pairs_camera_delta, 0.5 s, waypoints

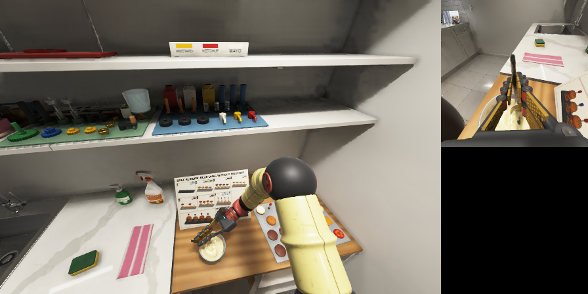R -92 428 675, -80 59 -11, -47 -50 72, 9. Base. Camera 866, 0 -82 -57

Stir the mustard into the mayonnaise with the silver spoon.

position x=+35 y=+20 z=-31 rotation rx=+0.1 ry=+0.2 rz=+0.4 grip=-9 | base forward=+0 left=+0 turn_left=+0.0
